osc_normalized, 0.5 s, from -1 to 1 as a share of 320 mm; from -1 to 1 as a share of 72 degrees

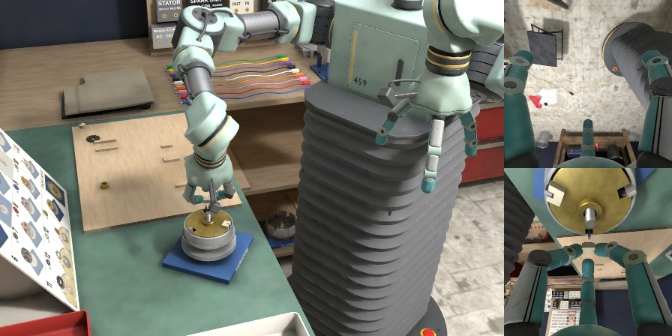R 508 -131 912, -27 -37 -89, 44 -87 23, 15, tips 0 -16 146, 15 9 147, -12 7 145. L 401 273 1133, 0 0 -100, 0 -100 0, 142, tips 0 82 147, 71 -41 147, -71 -41 147. Base. Camera 1159 589 1601, -62 -57 -54, -68 73 2

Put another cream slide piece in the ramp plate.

[0.000, 0.000, -0.004, 0.002, -0.002, -0.002, 1.00, 0.000, 0.000, 0.000, 0.000, 0.000, 0.000, 0.000, 0.000, 0.000, 0.000, 0.000, 0.000, 0.000, 0.000, 0.000, -1.00, 0.000, 0.000, 0.000, 0.000, 0.000, 0.000, 0.000, 0.000, 0.000, 0.000, 0.000, 0.000]
